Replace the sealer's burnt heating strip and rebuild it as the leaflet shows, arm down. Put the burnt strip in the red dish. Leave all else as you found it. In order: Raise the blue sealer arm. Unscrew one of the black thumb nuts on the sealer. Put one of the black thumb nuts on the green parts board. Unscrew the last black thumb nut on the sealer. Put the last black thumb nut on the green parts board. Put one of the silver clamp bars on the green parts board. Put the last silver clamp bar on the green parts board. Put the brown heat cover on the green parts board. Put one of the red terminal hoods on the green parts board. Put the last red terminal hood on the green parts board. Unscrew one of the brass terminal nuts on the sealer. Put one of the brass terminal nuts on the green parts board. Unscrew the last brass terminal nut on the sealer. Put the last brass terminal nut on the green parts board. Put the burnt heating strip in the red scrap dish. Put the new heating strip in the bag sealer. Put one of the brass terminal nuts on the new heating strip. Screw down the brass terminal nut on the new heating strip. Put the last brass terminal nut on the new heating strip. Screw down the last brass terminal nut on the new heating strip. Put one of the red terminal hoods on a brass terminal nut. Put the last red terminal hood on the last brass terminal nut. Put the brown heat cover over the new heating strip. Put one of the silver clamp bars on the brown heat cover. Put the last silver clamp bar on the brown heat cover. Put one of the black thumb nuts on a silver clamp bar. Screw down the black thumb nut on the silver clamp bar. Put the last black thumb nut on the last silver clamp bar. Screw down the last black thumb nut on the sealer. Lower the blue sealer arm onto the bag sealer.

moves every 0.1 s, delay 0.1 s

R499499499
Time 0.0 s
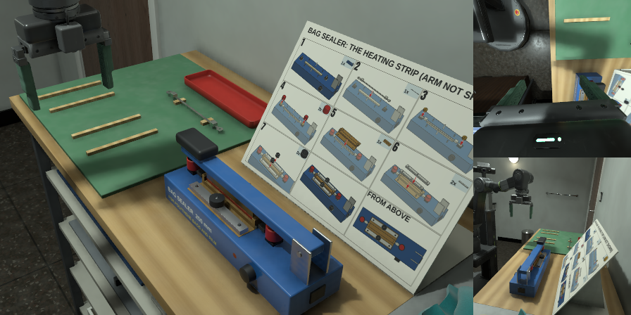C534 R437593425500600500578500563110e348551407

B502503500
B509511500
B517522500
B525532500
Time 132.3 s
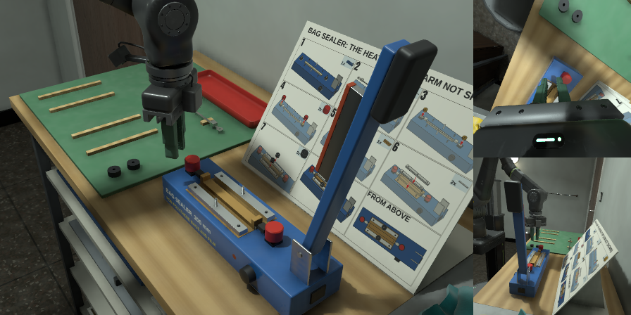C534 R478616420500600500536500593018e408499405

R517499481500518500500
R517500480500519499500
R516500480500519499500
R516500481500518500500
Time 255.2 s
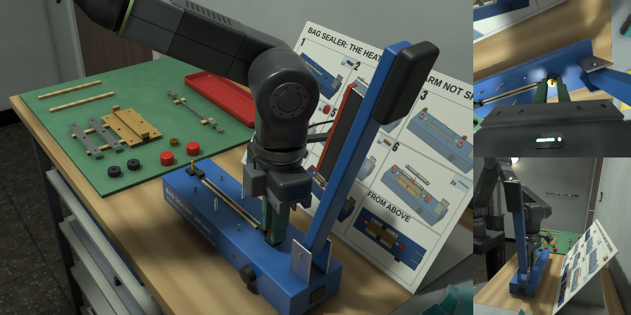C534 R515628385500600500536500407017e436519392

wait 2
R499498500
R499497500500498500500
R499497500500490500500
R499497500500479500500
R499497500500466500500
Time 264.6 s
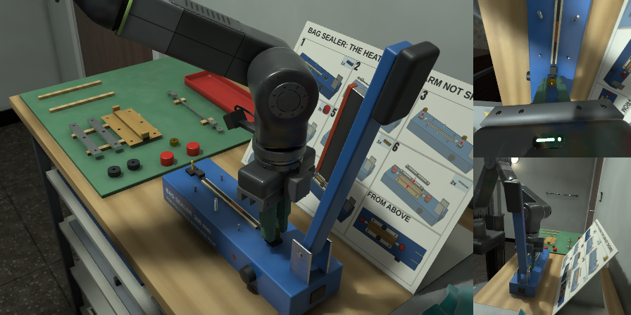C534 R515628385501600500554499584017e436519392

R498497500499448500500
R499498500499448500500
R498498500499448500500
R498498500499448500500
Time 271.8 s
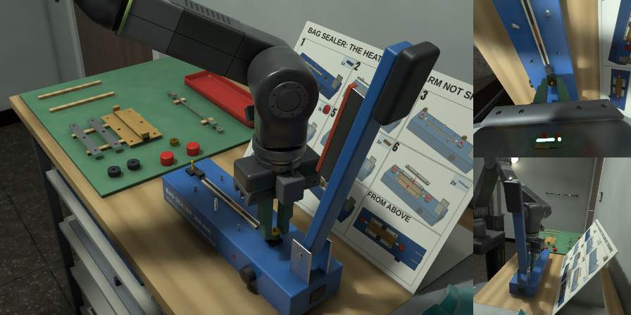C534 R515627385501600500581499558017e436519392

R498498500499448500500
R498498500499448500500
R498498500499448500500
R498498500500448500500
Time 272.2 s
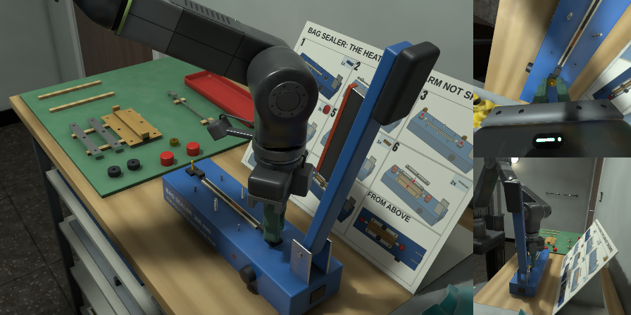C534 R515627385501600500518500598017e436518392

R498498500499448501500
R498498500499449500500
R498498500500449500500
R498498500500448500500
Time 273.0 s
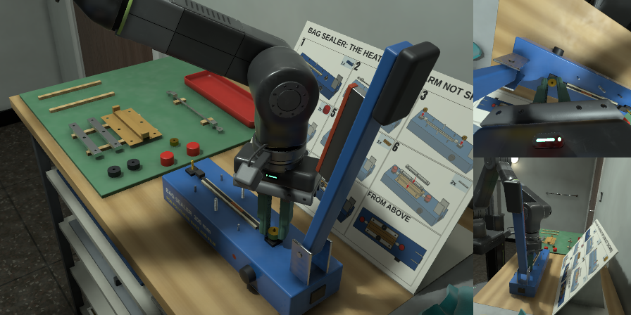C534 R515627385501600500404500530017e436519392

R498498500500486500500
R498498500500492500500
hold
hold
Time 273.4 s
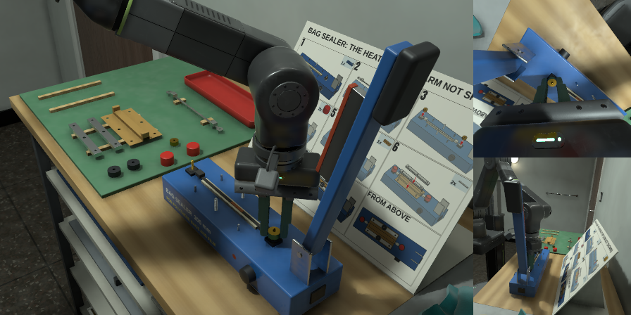C534 R515627385501600500401501515017e436519392

hold
R499499500500501500515
R499499500500501500512
hold
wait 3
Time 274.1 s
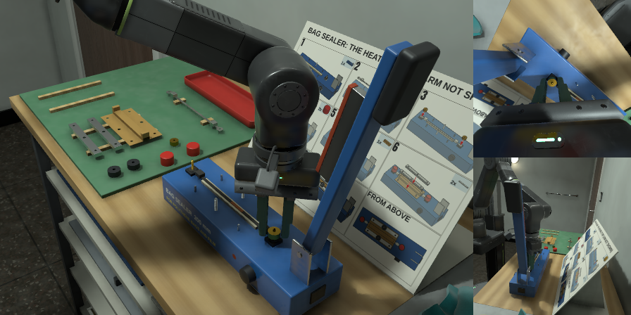C534 R515627385501600500401500515029e436519392

R499500500500501500500
R498500500500509500500
R498499500500520500500
R499499500500535500500
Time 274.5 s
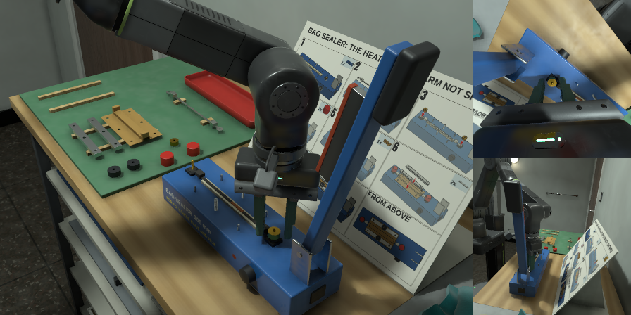C534 R514628385500600500403500525029e436519392

R499499500500546500500
R499499500500551500500
R499499500500552500500
R499499500500552500500
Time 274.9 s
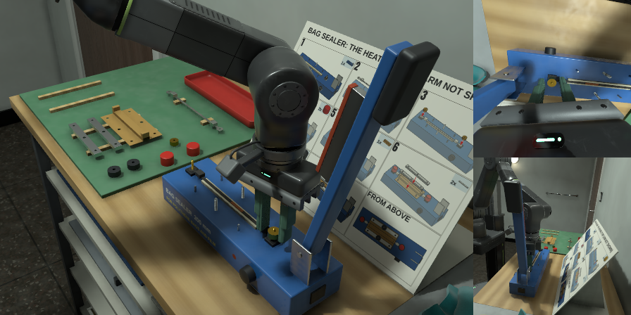C534 R514627385500600500440500580029e436519392

R499499500500552500500
R499499500500552500500
R499499500500553500500
R499499500500553500500
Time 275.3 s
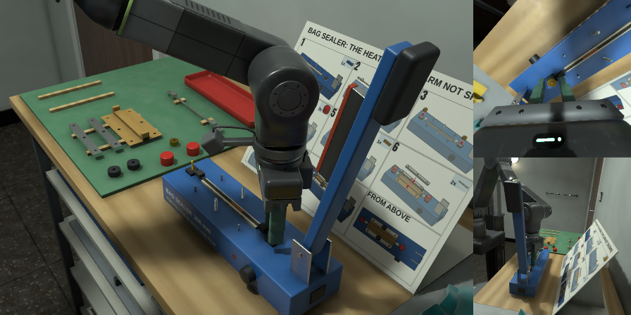C534 R515627385500600500513500599029e436519392

R499499500501552499500
R499499500501552499500
R499499499500552500500
R499500499500552500500
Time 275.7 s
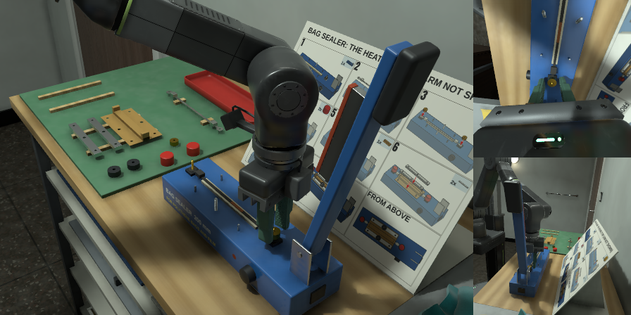C534 R515627385500600500579500562029e436519392

R499500500500552500500
R498499500500552500500
R499499500500552500500
R499499500500552499500
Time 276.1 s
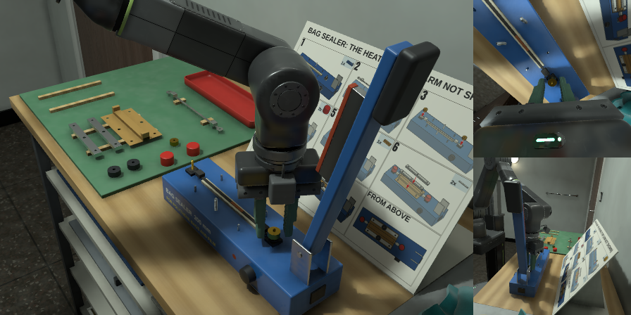C534 R514628385500600500599500489029e436519392

R499499500500552499500
R499498500501552500500
R499499500501550500500
R499500500500539500500
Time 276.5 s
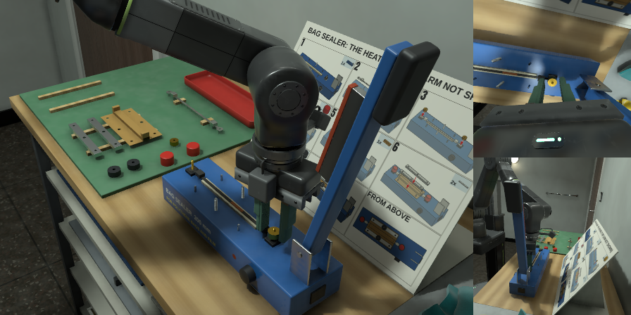C534 R515627385500600500564500423029e436519392

R499499500500525500500
R499499500500512500500
hold
hold
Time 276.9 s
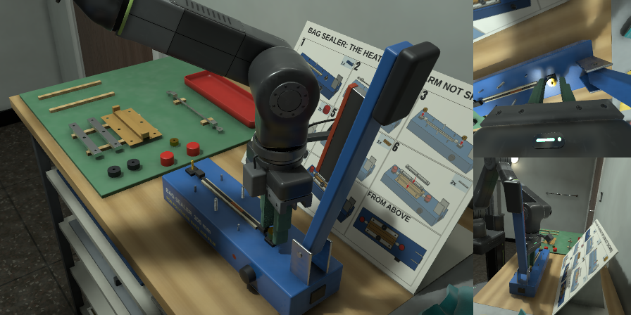C534 R514627385500600500536500407029e436519392

R499499500500500500471
hold
hold
hold
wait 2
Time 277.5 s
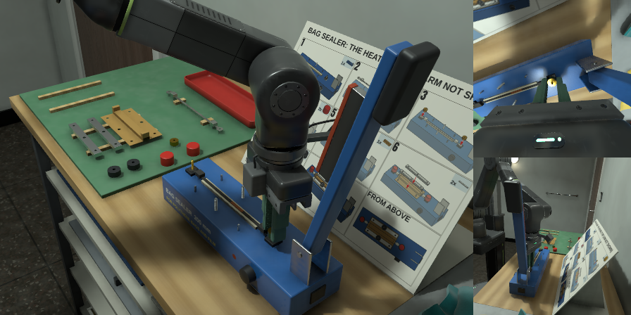C534 R515627385500600500536500407017e436519392

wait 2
R499498500
R499497500500498499500
R499497500500490499500
R499497500500480500500
R499497500500466500500
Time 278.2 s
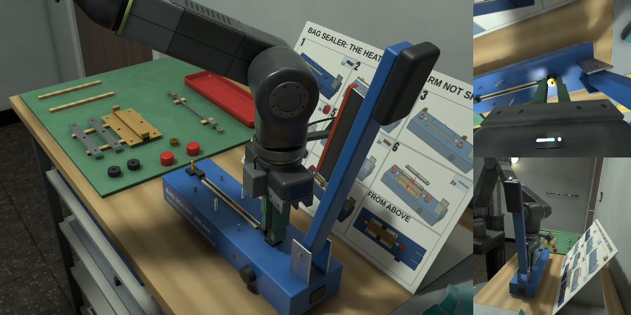C534 R515627385500600500549500413017e436519392

R499497500500454500500
R499497500500449500500
R499497500500449500500
R498497500500449499500
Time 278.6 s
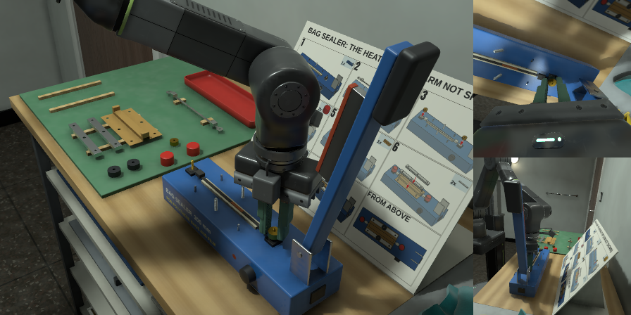C534 R515627385500600500594500467017e436519392

R498497500500448499500
R498497500500448500500
R498497500499448500500
R498497500499448500500
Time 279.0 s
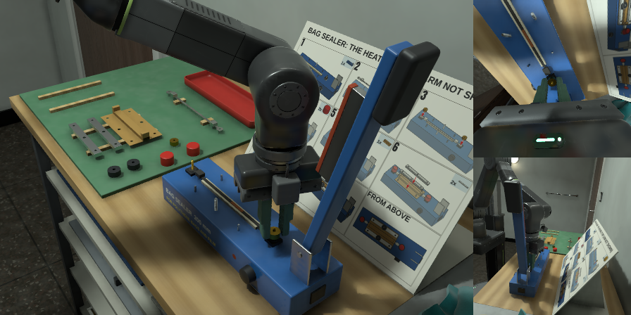C534 R515627385500600500591499542017e436518392

R498497500500448500500
R498497500500448500500
R498497500499448500500
R498498500499449500500
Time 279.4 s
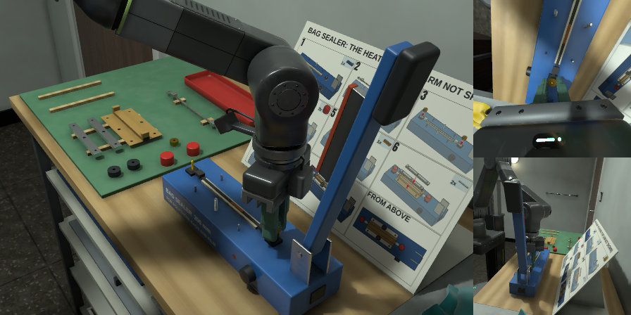C534 R515627385501600500536500593017e436518392

R499501500500449501500
R499501500500448501500
R499500500500448500500
R498499500500448499500
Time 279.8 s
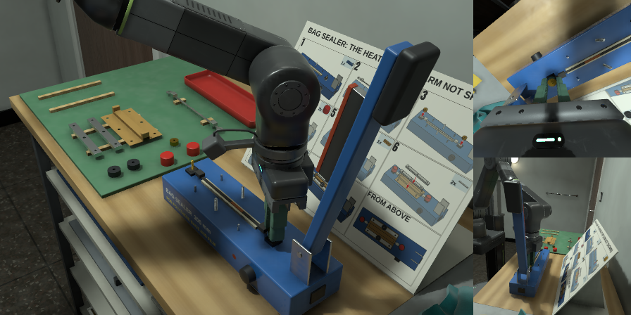C534 R515627385500600500461500592017e436519392

R499498500500448500500
R499499500499449500500
R498499500499451500500
R498499500500462500500
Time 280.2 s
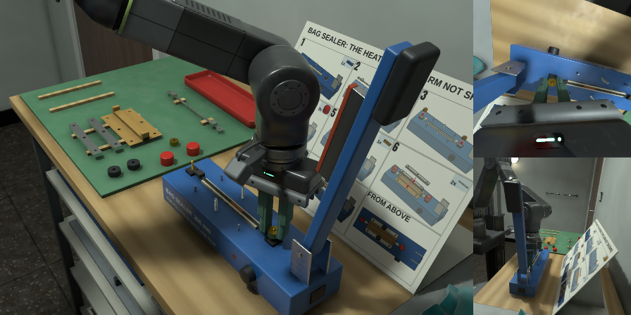C534 R515627385500600500409500541017e436519392

R498499500500475500500
R499499500500486500500
R499499500500493500500
R499499500500497500500
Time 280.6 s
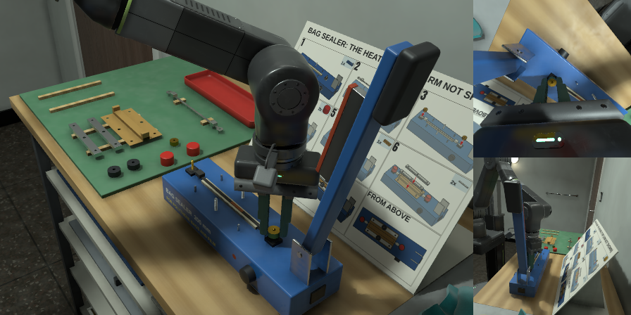C534 R514627385500600500401500516017e436519392

hold
hold
R499496500
R499492500
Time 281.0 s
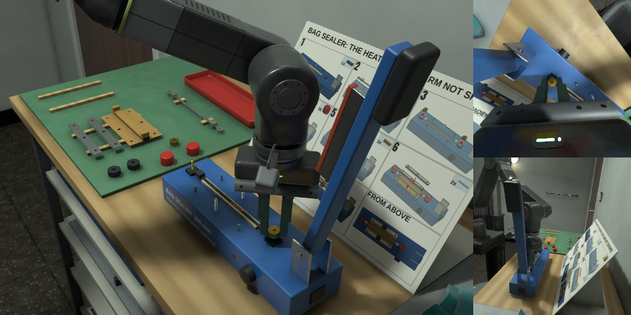C534 R514627385500600500401500515017e436518392

R499491500
R499491500
R498489500
R497486503
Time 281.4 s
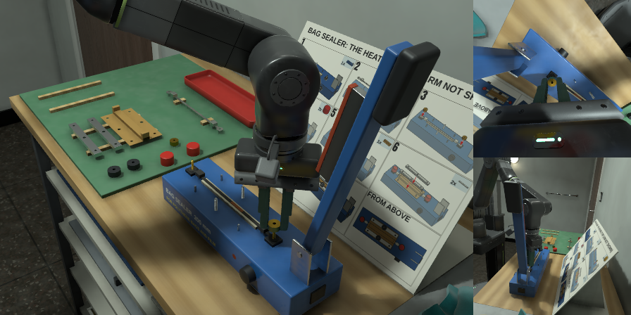C534 R514623385500600500401500515017e434517392

R494486511500503500500
R490488522500506500500
R484493533500509500500
R480496542500511500500
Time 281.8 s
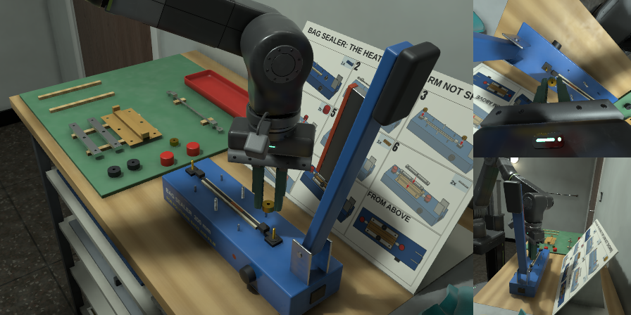C534 R511618394500600500403500523017e430513395

R478498546500513500500
R477500547501514500500
R477500547501514500500
R478500548500513500500
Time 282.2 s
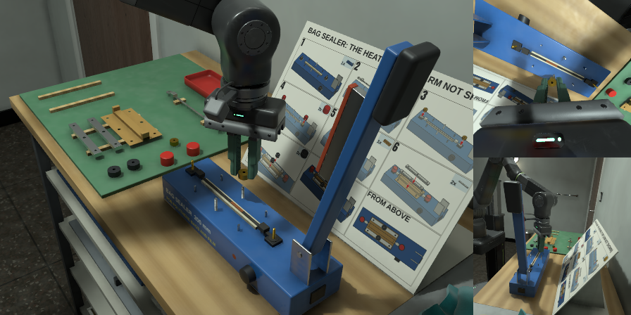C534 R502618414501600500409501542017e423510405

R479500548500513500500
R479500547501514500500
R479499547501514500500
R478499547501513500500
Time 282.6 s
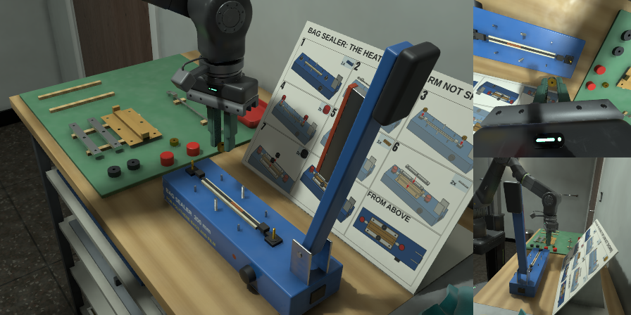C534 R493618435501600500420501560017e418508414

R478502548500512500500
R478504548500512501500
R479507548501511501500
R481508547501509500500
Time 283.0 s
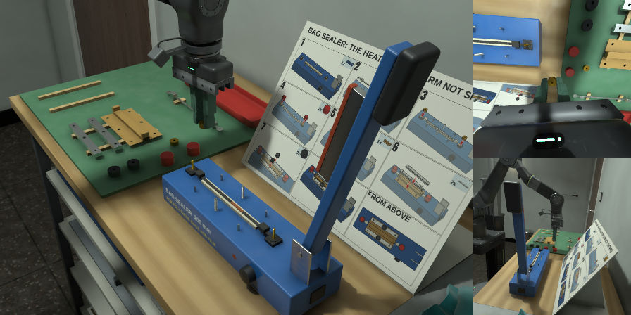C534 R484620456500600500432500573017e414510424

R481510546501508500500
R482514543500508500500
R487522531500506500500
R492530518501504500500
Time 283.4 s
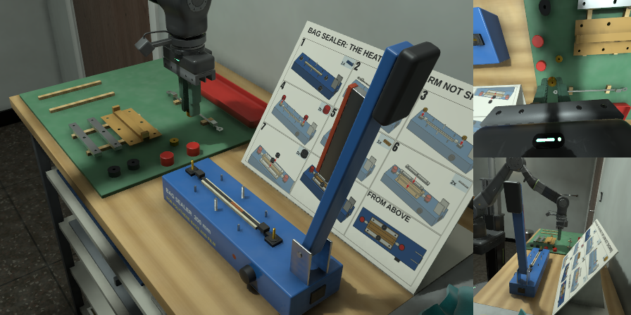C534 R477627474500600499440501580017e412515435

R497531507
R499527501
R500519498
R500511498
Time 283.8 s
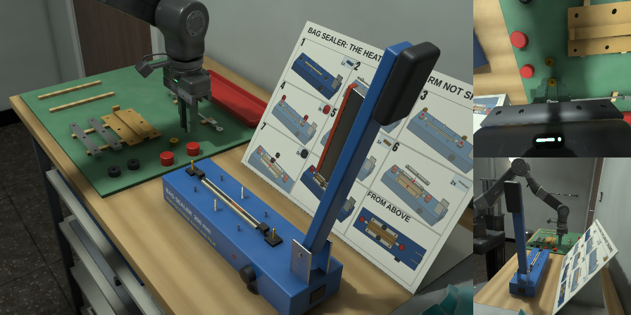C534 R477639476500600500442500581017e415521439

hold
hold
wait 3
R500499498
hold
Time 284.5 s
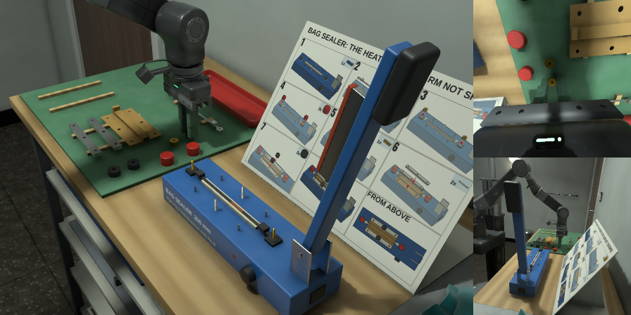C534 R477640476500600500442500581017e416521439

R500500498
hold
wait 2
R500500499
R500501499
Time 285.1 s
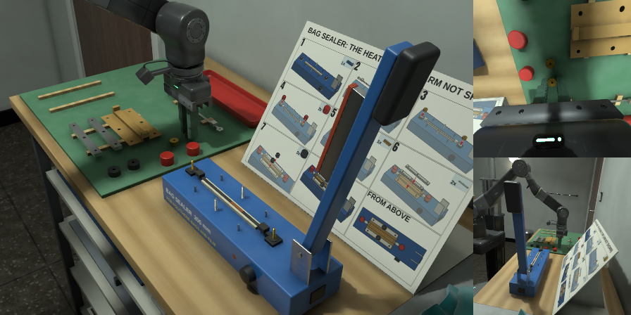C534 R477640476500600500442500581017e416521439

R500502499
R500502499
hold
R499500499
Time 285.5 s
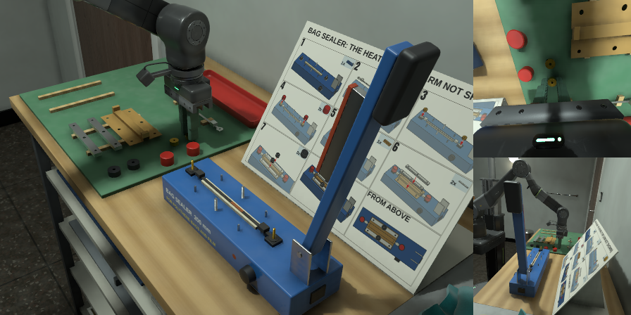C534 R477641476500600500442500581017e416522439

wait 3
R500500499
hold
hold
R500501499
R500502499
hold
hold
R500500499
R500499498500500499514
R500499498500500499512
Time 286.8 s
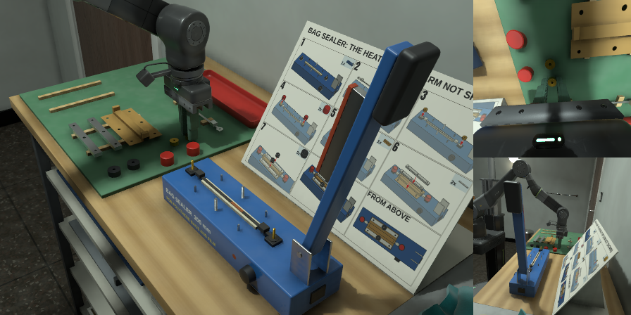C534 R477641476500600500442500581017e416522439

R500499499500500500500
hold
hold
hold
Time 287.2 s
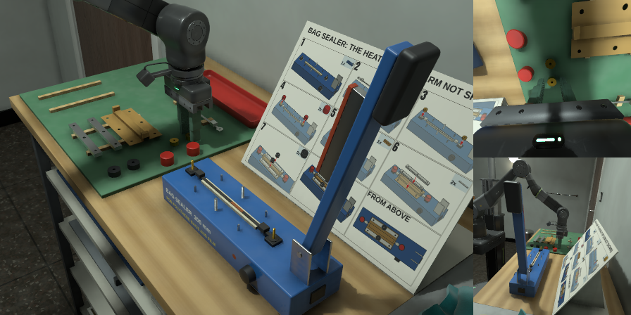C534 R477641476500600500442500581029e416522439

hold
hold
R499491498
R499482498500500500493
R500475499500502500500
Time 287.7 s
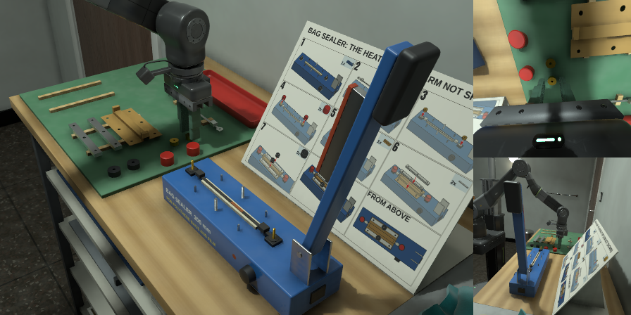C534 R477637476500600500442500581022e415520438

R500472499500505500500
R501465498500508500500
R502459495500512500500
R506464484500515500500
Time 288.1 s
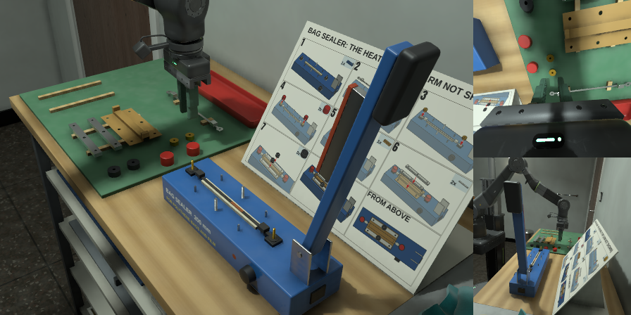C534 R478623475500600500452500588022e411514434

R510475472500517500500
R515488463500519500500
R517496460500519500500
R517499458500519500500
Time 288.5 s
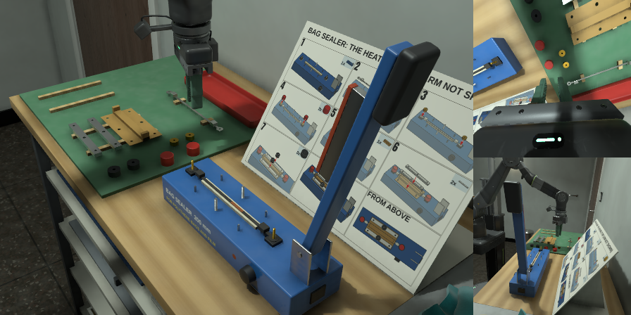C534 R483617461500600500477500597022e412510425

R516499457500519500500
R516499456500518500500
R517499456500518500500
R517499457500519500500
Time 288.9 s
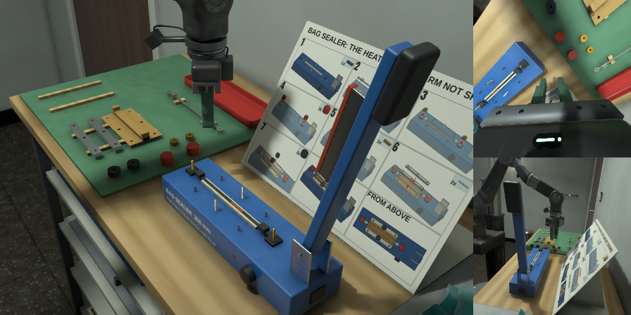C534 R490616443500600500504500600022e416508417

R517499457500519500500
R517499457500518500500
R517499457499518500500
R517499457499519500500
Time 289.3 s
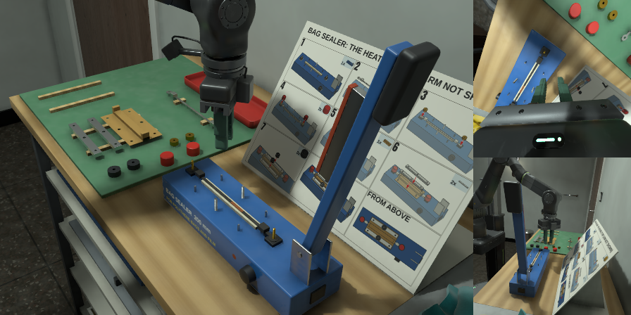C534 R498616425500600500532500595022e420508409

R517499458500519499500
R516499458500518499500
R516500458500518500500
R516500458500519500500
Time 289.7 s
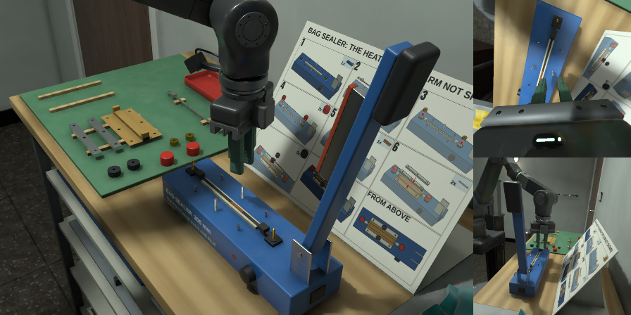C534 R505616407500600500556500583022e425510401

R516500458500519500500
R513505464499517500500
R510511472499515500500
R505519484500512499500
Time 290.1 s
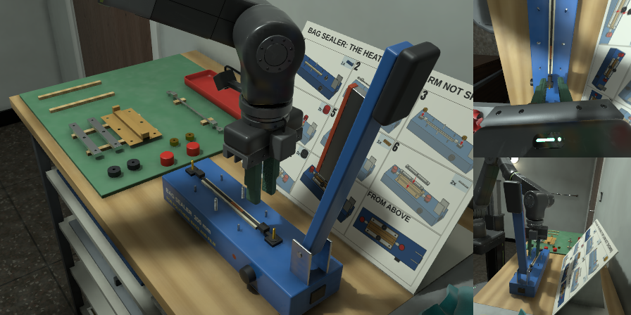C534 R511619391499600500576501565022e431514394

R501523494500508499500
R499521499
R499517501500501500500
R499509500
